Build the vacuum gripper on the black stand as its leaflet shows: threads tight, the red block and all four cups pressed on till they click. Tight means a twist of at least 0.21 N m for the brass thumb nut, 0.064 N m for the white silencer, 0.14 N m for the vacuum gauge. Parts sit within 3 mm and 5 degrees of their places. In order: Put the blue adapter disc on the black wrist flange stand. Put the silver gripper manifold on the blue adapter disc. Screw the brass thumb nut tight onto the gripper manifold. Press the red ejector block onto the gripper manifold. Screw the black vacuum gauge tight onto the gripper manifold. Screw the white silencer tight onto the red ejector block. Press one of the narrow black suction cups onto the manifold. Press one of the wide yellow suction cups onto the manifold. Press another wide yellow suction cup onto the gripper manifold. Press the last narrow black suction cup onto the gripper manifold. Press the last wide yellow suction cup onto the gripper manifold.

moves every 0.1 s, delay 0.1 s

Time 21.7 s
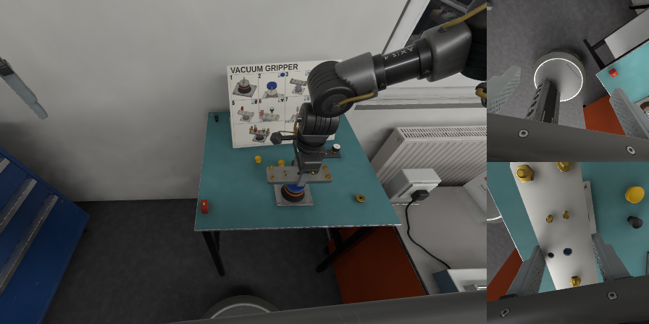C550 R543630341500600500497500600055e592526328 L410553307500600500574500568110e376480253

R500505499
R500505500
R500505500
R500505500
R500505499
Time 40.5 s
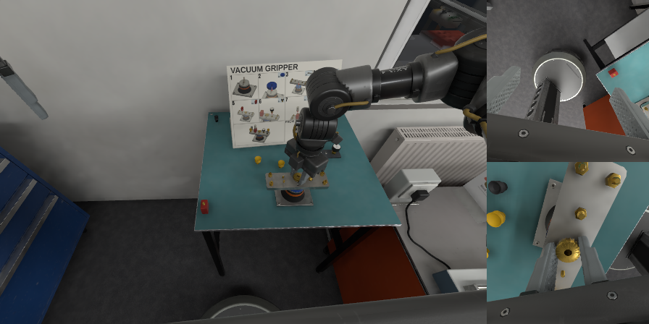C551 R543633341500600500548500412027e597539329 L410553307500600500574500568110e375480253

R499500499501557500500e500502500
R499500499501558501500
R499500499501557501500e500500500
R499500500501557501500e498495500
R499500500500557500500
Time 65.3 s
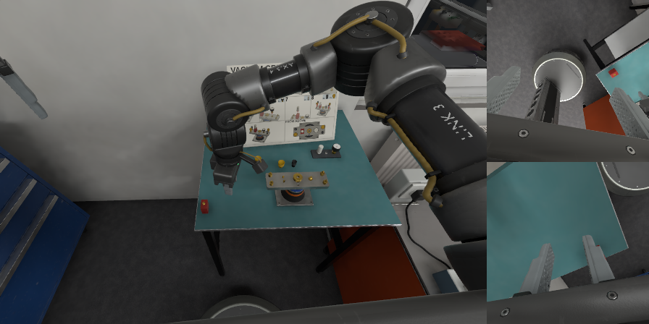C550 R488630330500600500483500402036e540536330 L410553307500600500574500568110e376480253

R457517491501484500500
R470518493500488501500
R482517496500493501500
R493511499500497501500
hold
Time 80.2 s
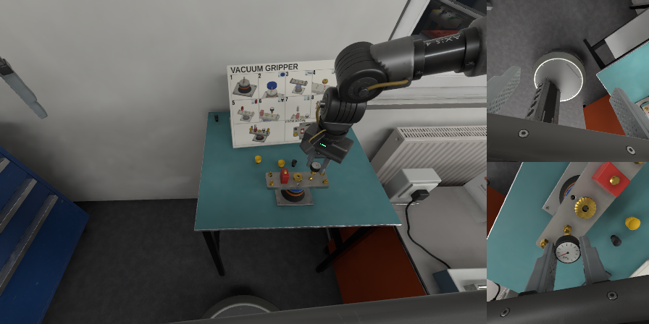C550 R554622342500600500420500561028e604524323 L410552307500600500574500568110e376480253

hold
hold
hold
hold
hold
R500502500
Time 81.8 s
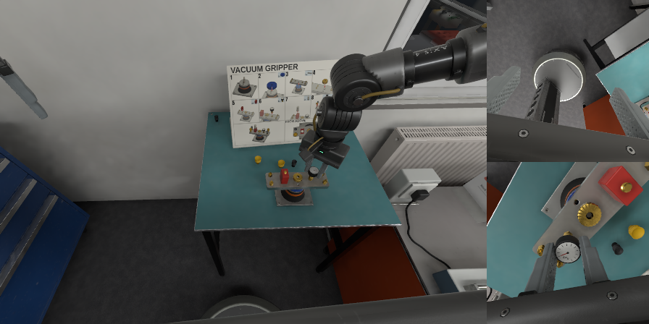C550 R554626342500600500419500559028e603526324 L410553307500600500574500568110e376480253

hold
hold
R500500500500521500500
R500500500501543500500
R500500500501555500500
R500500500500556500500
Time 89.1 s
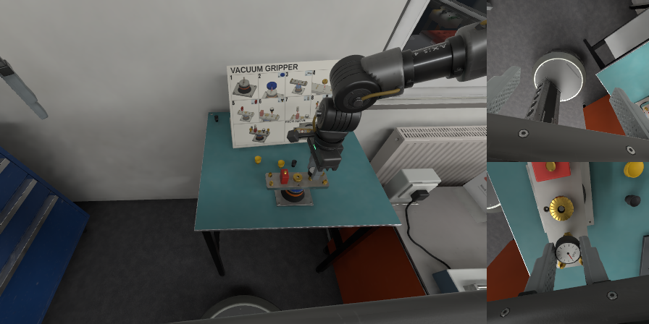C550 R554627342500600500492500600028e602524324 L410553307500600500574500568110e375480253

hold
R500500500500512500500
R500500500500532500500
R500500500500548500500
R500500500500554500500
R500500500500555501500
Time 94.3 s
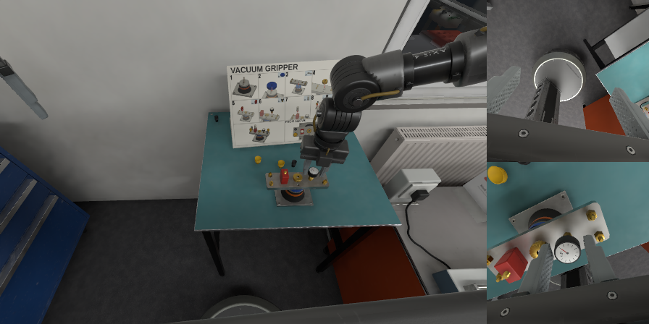C550 R554627342500600500600500492038e604527324 L410553307500600500574500568110e375480253

R500500499500445500500
R500499500500445500500
R500499500500445500500
R500500500500445500500e501501500
R500500500500445500500
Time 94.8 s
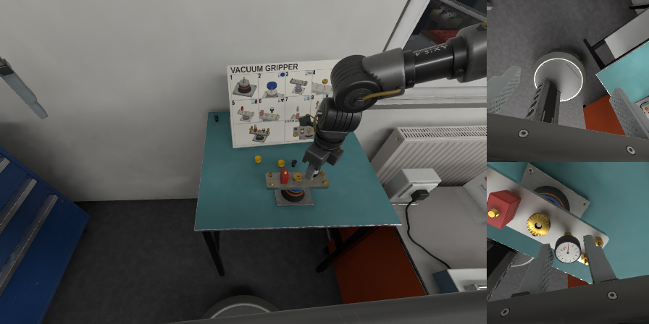C550 R554627342500600500563500577038e603524324 L410553307500600500574500568110e376480253

R500500500500446500500
R500500500500456500500
R500500500500477499500
hold
R500500500500500500500
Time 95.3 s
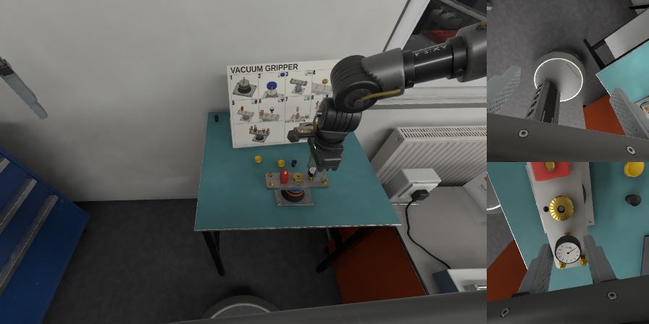C550 R554627342500600500491500600038e602524324 L410553307500600500574500568110e376480253

hold
R501500499500500500462
hold
R500500500
hold
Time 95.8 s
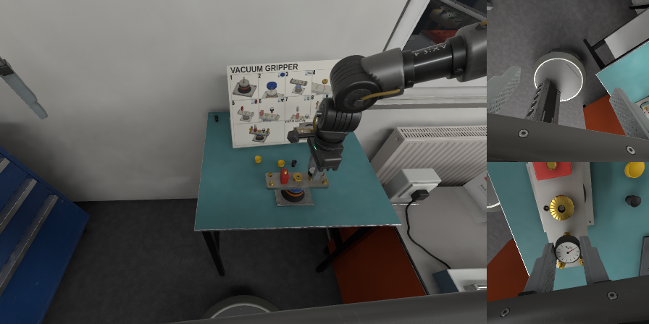C550 R554627342500600500491500600028e602524324 L410553307500600500574500568110e375480253

R500500500500504500500
R500500500500522500500
R500500500500541500500
R500500500500553500500e503505500
R500500500500555500500
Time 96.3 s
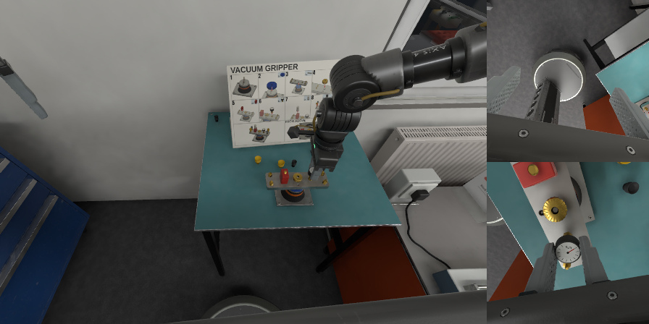C550 R554627342500600500527500596028e603526324 L410553307500600500574500568110e376480253

R500500500500555500500
R500500500500555500500
R500500500501555500500e503504500
R500500500501555500500
R500500500500556500500
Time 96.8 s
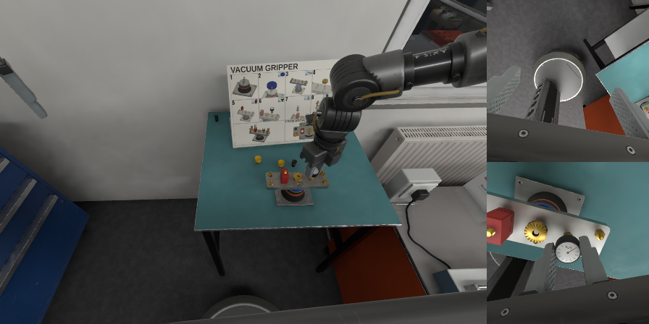C550 R554627342500600500591500542028e604528324 L410552307500600500574500568110e376480253

R500500500500556500500e503505500
R500500500501555500500
R500500500501555500500
R500500500500555500500e503504500
R500500500500555500500
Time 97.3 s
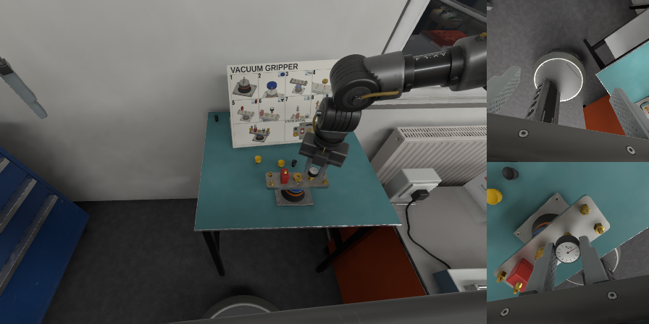C550 R554627342500600500581500441028e606532324 L410552307500600500574500568110e376480253

R500500500501556500500
R500500500501555500500
R500500500500555500500e502504500
R500500500500555500500
R500500500501555500500e498495500
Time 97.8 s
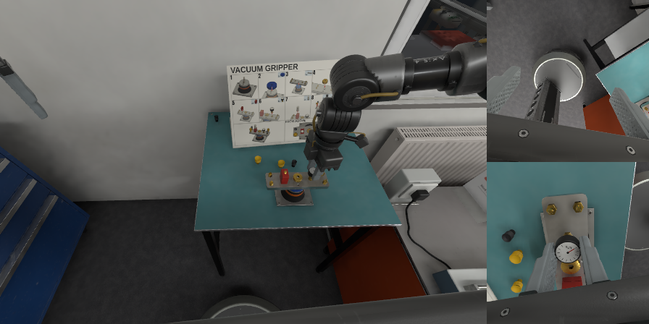C550 R554627342500600500507500400028e607534324 L410553307500600500574500568110e375480253

R500500500500555500500e497494500
R500500500500555500500
R500500500500556500500
R500500500500555500500e502504500
R500500500500551500500
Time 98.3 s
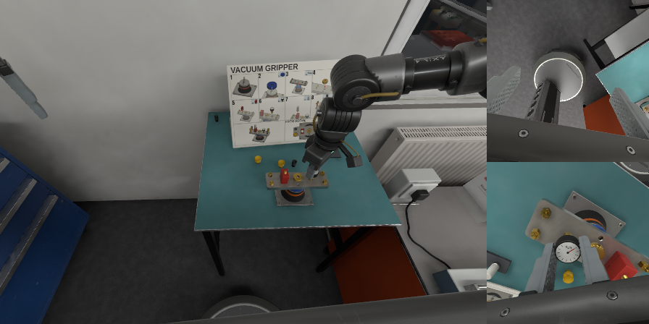C550 R554627342500600500422500437028e607534324 L410553307500600500574500567110e376480253

R500500500500534500500
R500500500500514500500
hold
hold
R500500500500500500510
hold
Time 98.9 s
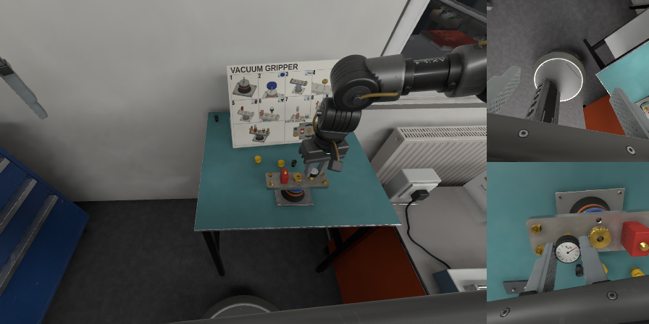C550 R554627342500600500402500481028e607535325 L410553307500600500574500568110e375480253

hold
hold
R500500499500497500500
R500500499500479500500
R500500500500459500500e498494500
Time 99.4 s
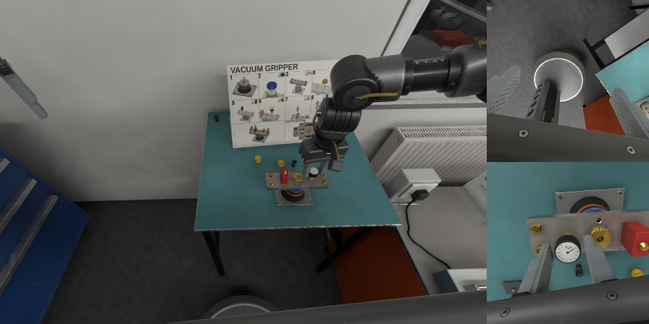C550 R554627342500600500403500478038e607535324 L410553307500600500574500568110e376480253

R500500500500447500500
R500499500501444500500
R500500499500444500500
R500500500500445500500e497493500
R500500500500445500500
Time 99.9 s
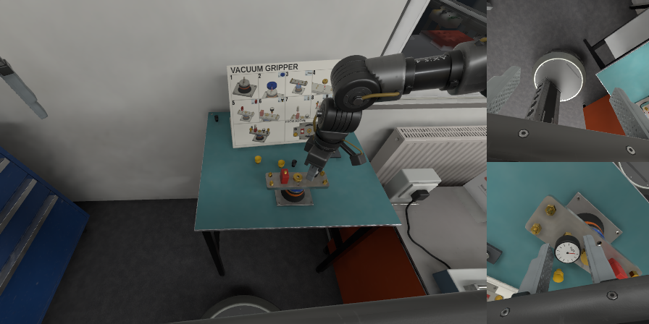C550 R554627342500600500450500414038e607533324 L410553307500600500574500568110e376480253

R501499500500444500500
R500500499500444499500
R500500500501444499500e497491500
R500500500501445500500
R500499500500445500500
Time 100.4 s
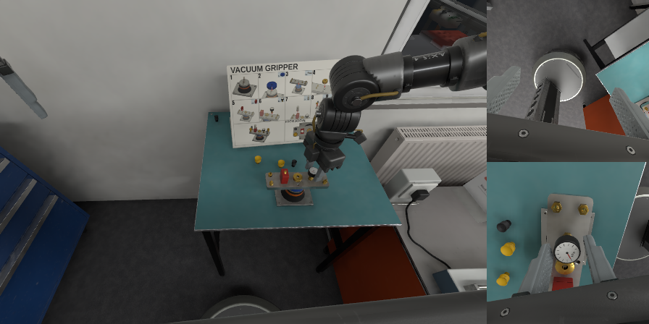C550 R554627342500600500543500410038e605530325 L410552307500600500574500568110e376480253

R500500499499445500500
R500500500500445500500e497493500
R500500500500444500500
R500499500500445500500
R500500500500444500500
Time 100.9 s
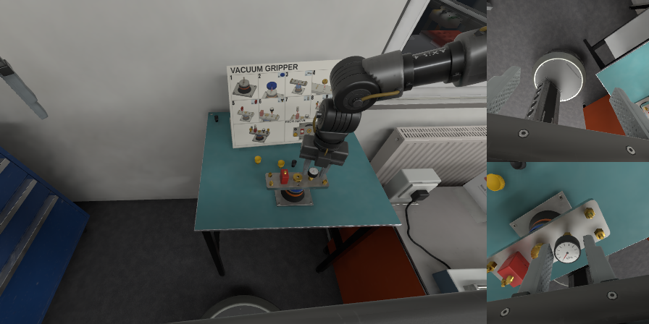C550 R554627342500600500600500494038e603527324 L410553307500600500574500568110e375480253

R500500500500445500500e498492499
R501500500500444500500
R500499500500445500500e500502500
R500500500500445500500
R500500500500445500500
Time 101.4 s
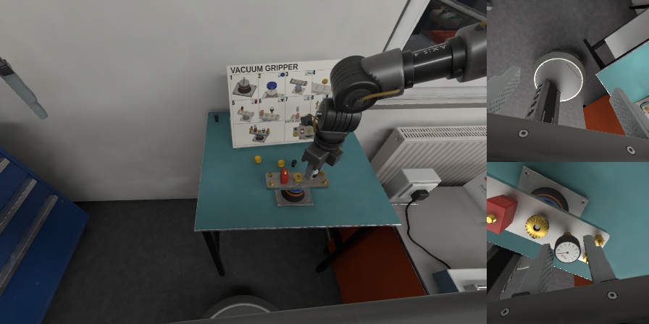C550 R554627342500600500569500572038e603525324 L410553307500600500574500567110e376480253

R501500500500444500500
R500500500500448500500
R500500499500467500500
R500500500500486500500
hold
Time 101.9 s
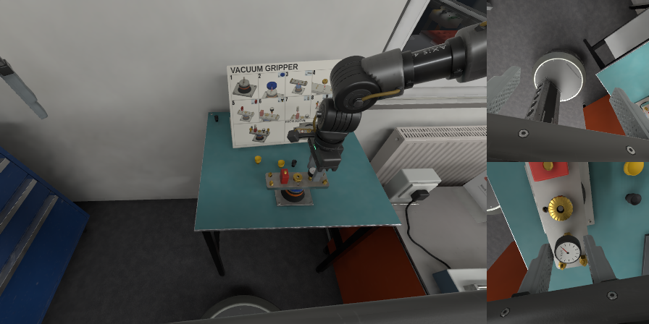C550 R554627342500600500491500600038e602524324 L410553307500600500574500568110e376480253

hold
hold
R500499499500501500462
hold
R500500500
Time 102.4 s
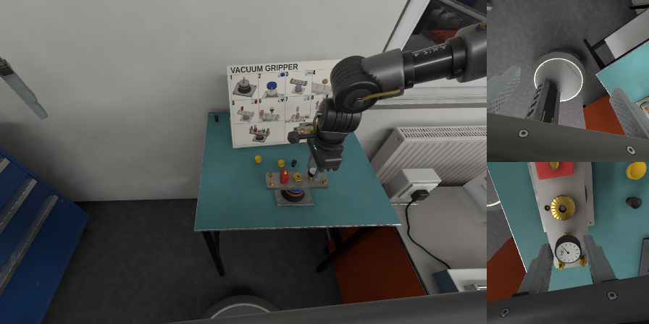C550 R554627342500600500489500599031e603524324 L410553307500600500574500568110e376480253

hold
hold
hold
R500500499500511500500
R500500499500531500500e500501500
R500500500500547500500
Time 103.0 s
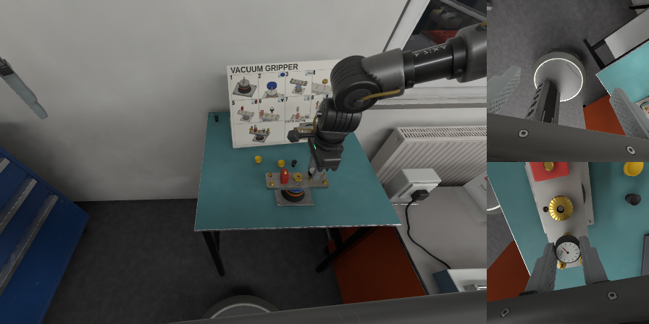C550 R554627342500600500507500600028e603525324 L410553307500600500574500567110e375480253

R500500500500553500500
R500500500500554500500
R500500500500554500500e504504500
R500500499500554500500
R500500499500554500500
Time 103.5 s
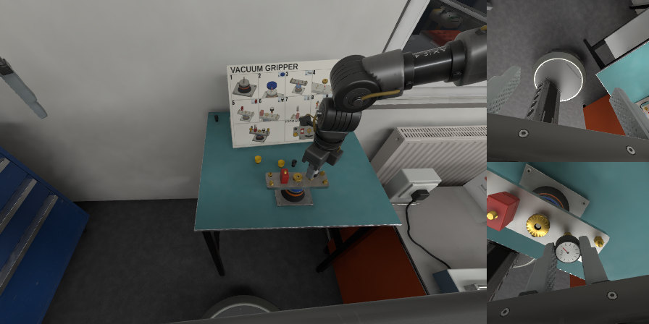C550 R554627342500600500584500554028e604527324 L410552307500600500574500568110e376480253

R500501500500554501500e503505500
R500501500500554500500
R500501500500554500500
R500500500500554500500
R500500500500554500500
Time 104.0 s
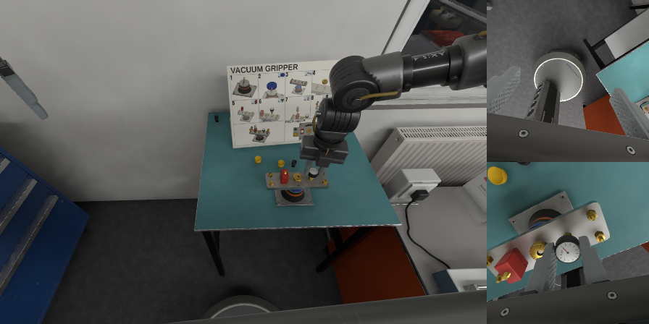C550 R554627342500600500596500473028e605530325 L410553307500600500574500568110e375480253

R500500500501554500500e502504500
R500500499501555500500
R500501500500554500500
R500501500500554500500e503506500
R500501500501553500500
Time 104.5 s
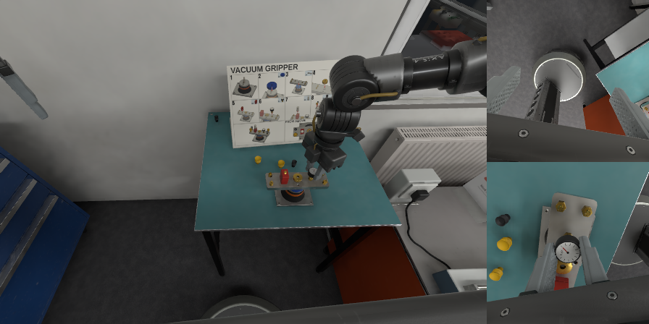C550 R554627342500600500525500403028e606533325 L410553307500600500574500568110e375480253

R500501500501553500500
R500500500500552500500e501502500
R500500500501549500500e497493500
R500500499501544500500
R500500500500538500500e499497500
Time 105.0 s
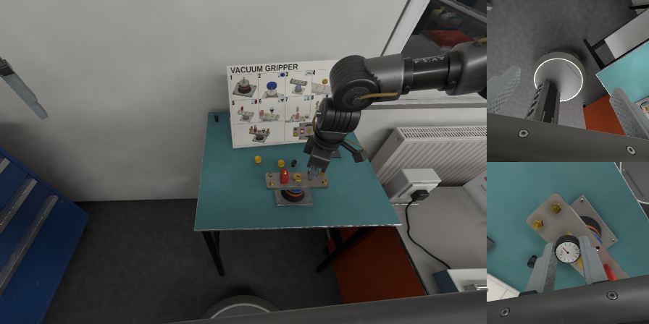C550 R554627342500600500449500414028e606534325 L410553307500600500574500568110e375480253

R500500500500530500500
R500500499501521500500
hold
hold
R500500499500501500500
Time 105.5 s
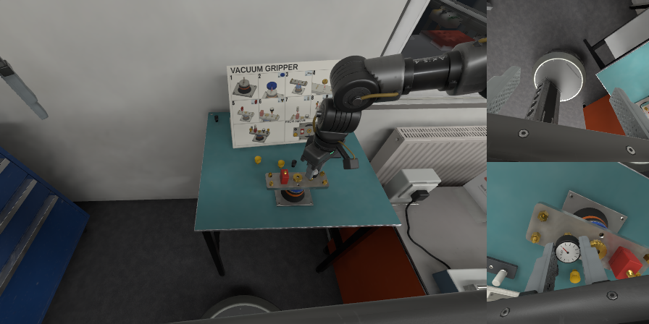C550 R554627342500600500421500439028e607534324 L410553307500600500574500568110e375480253

hold
hold
R500500500500500500514
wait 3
R500498500
R501488500
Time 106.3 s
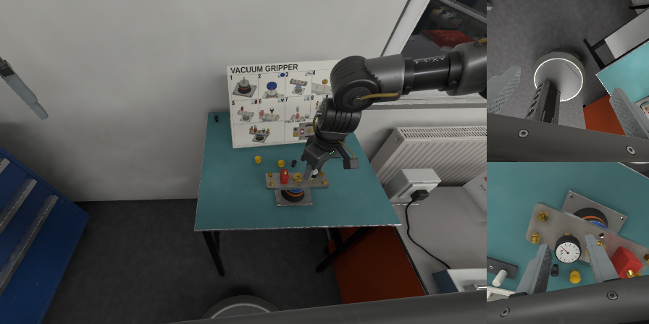C550 R554627342500600500421500439042e607534325 L410553307500600500574500568110e375480253

R502477502500499500500
R506472512500489500500
R511476522500478500500
R515489531500469500500e499488497
R517503535500464499500
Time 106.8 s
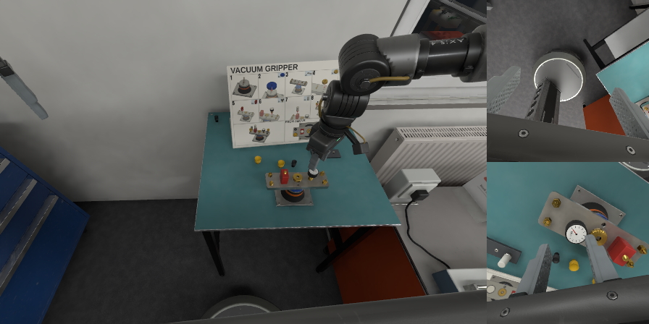C550 R557617348499600500434500425042e608527323 L410553307500600500574500568110e376480253

R518512537500461499500
R518515536501461500500
R517517535501462500500
R517518534501461500500e486506508
R517519535501460500500e485511509
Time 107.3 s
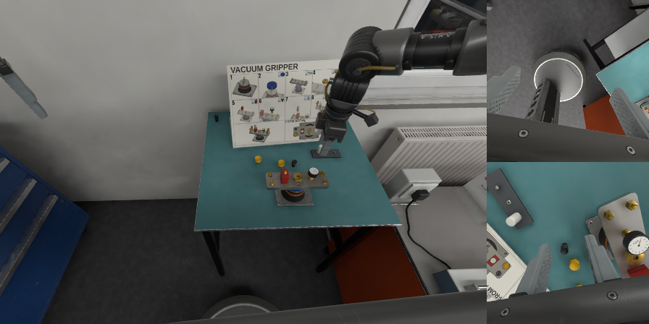C550 R565622364500600500488500401042e605528324 L410552307500600500574500567110e376480253

R516519535501461500500e484517510
R516521534501462499500e483525511
R515522531501463499500e483525510
R511523522500471500500e486524508
R507520513500481500500e488518506
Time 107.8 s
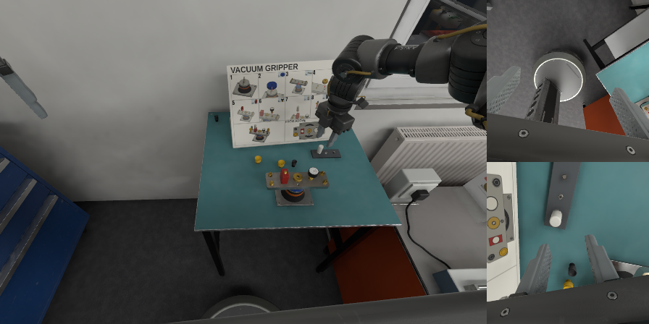C550 R573633382500600500557500418042e595539330 L410553307500600500574500568110e376480253

R503513506501490500500e495511502
hold
hold
hold
hold
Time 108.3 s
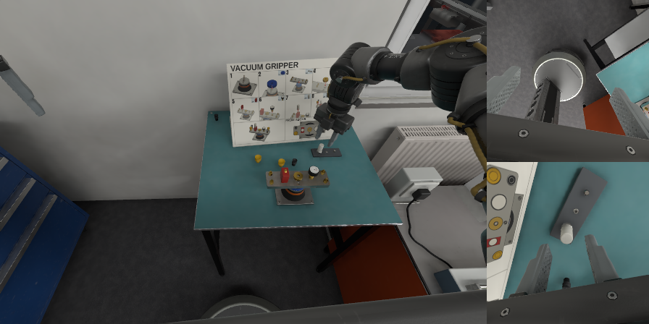C550 R575636385500600500567501426042e594541330 L410551307500600500574500568110e376480252

R500510501500500500490
R500520501e496519501
R500527500e495525503 Le500500500
R500527500
R500523500
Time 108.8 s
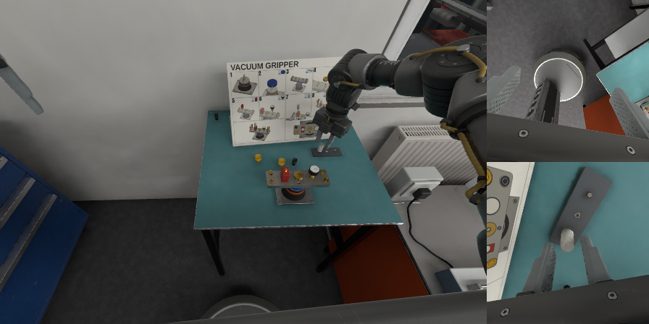C551 R575643385500600500567500426032e592548331 L410551307500600500574500568110e376479252

R500520499
R500510500
hold
R500500500
hold
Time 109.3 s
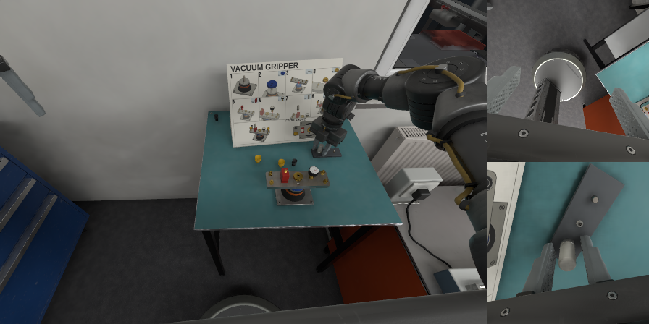C550 R574650385500600500567501426032e591552331 L410551307500600500574500568110e376480253

hold
R500500500500500500497
hold
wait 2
R500500500500500500497
hold
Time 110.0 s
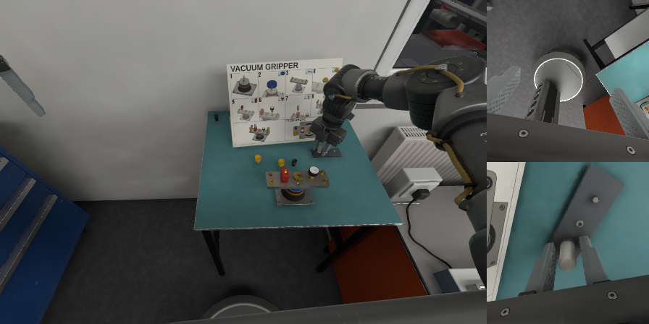C550 R574650385500600500567501426026e591553331 L410551307500600500574500568110e376480252

R500500500500500500497
hold
R500500499500500500497
hold
R500499500500500500497
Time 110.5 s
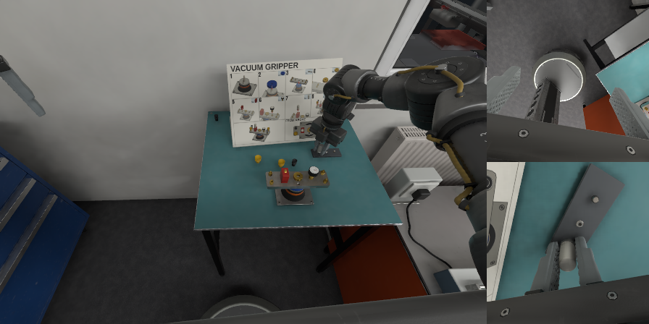C550 R574650385500600500567500426020e591553331 L410551307500600500574500568110e376480252

hold
R500500500500500499497
hold
R499493499
R497480497500499500500
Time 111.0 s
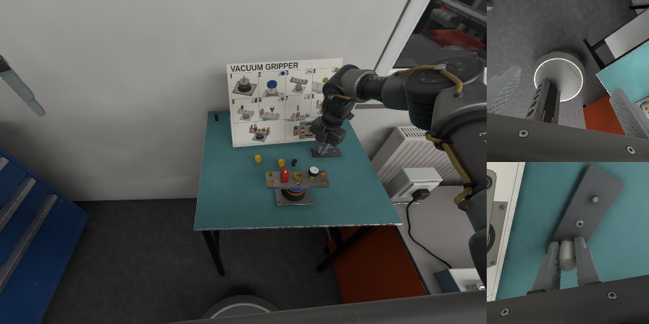C550 R574650385501600500567500426017e591553332 L410551307500600500574500568110e376480252

R492471492500489501500
R485469483500474500500
R477472476499463500500
R474476473499459500500
R473479472499458500500
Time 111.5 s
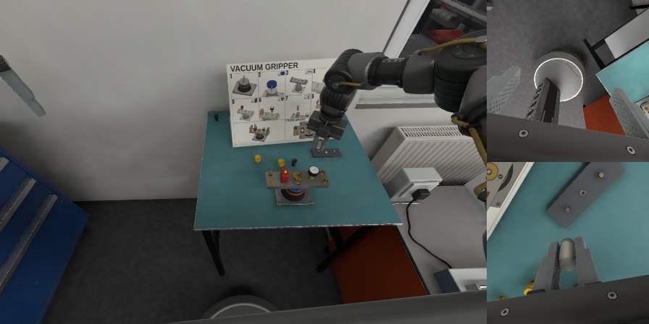C550 R566636376500600500592500462017e596539330 L410551307500600500574500568110e376480253

R472480471500458500500
R472481471500459500500e500482497
R472481471499459500500
R472481472499459500500
R471481471499458500500
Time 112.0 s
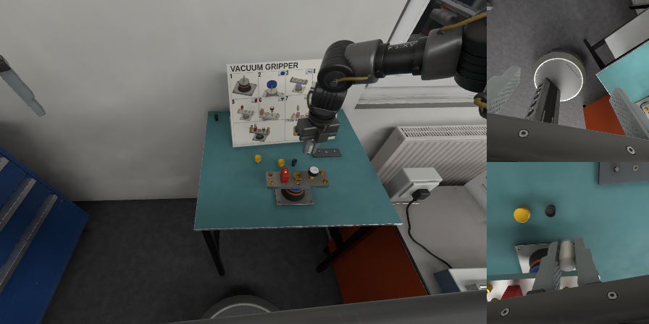C550 R552626362501600501594499533017e595528328 L410551307500600500574500568110e376480253

R471481471499458500500
R472481471499459500500
R472482470499459501500
R472485470499459501500e482481498
R475491474500463500500
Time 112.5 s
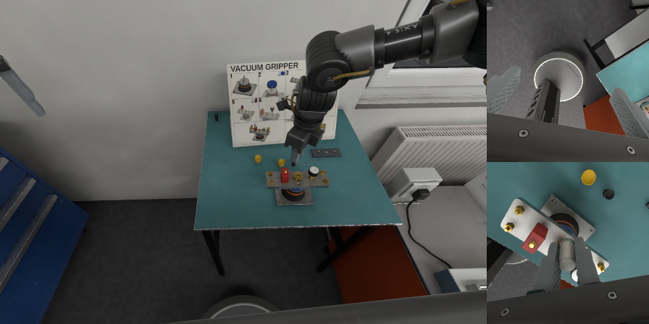C550 R538617347500600500548500588017e588518327 L410551307500600500574500568110e376480253

R483501482500471500500
R489507489499480500500
R495507495499489500500
hold
R500501500500499500500
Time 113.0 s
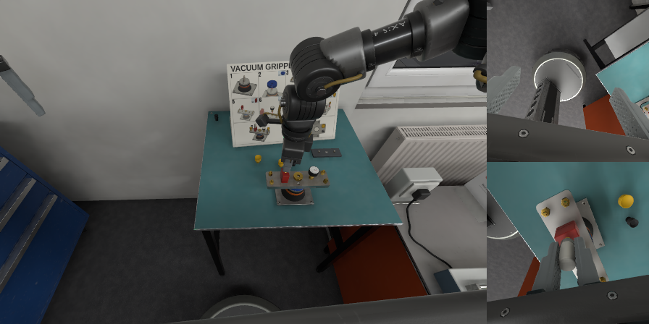C551 R533618341500600500518500598017e584517328 L410551307500600500574500568110e376480252

R500500499
hold
hold
hold
R501502500
R501505500
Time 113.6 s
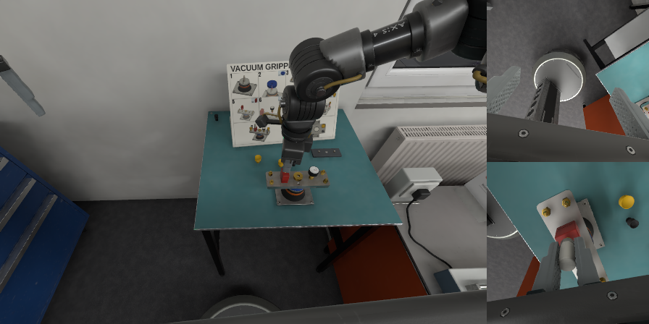C550 R533619341500600500518500598017e584518328 L410551307500600500574500568110e376480252

R501506500
R500506500
R500506500
R500506500
hold
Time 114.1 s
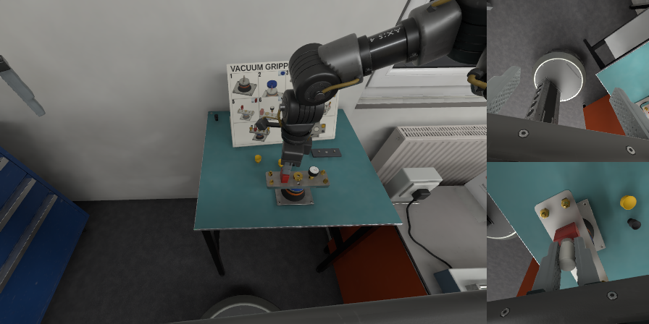C550 R533621341500600500518500598017e583519329 L410551307500600500574500568110e376480252

R500502500
R500500500
hold
hold
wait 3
R500500500500500501496
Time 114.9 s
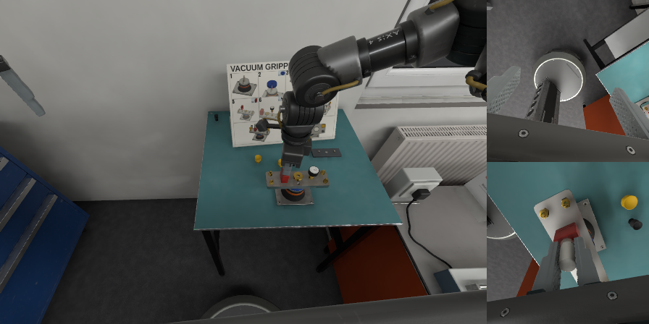C550 R533622341500600500518500598017e583520329 L410551307500600500574500568110e376480253

R500500500500503501509
R500501500500521500500
R500501500500540500500
R500501500500552500500
R500501500500554500500
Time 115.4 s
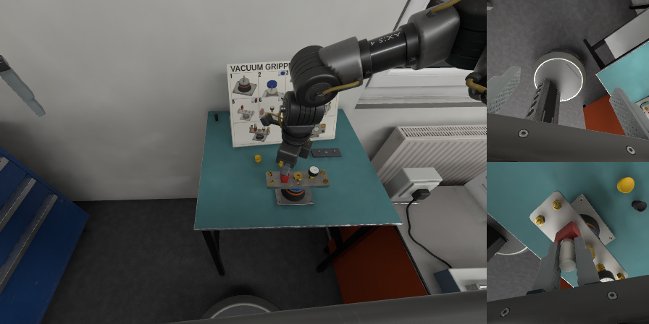C550 R533622341500600500559500580017e585522329 L410551307500600500574500568110e376480253

R500501500500555500500e501505501
R500501500500555500500
R500501500500555500500
R500501500500555500500
R500501500500554500500
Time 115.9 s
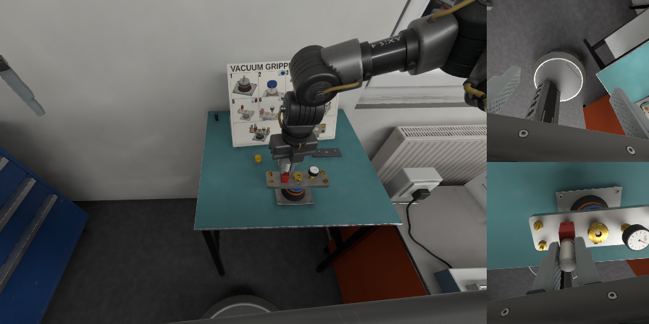C550 R533622341500600500600500498017e587526330 L410551307500600500574500568110e376480252

R500501500500554500500e501506501
R500501500500554500500
R500501500500555500500
R500501500500555500500
R500501500500555500500e498497500
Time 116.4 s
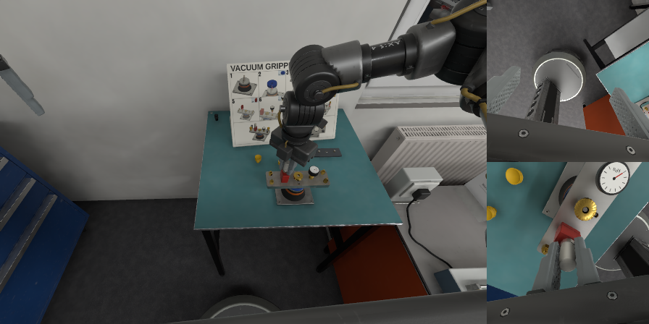C550 R533622341500600500565500424017e588528330 L410551307500600500574500568110e376479252

R500501500500554500500
R500501500500555500500e499498500
R500501500499555500500
R500501500499555501500e501502500
R500501500500554501500e499496499
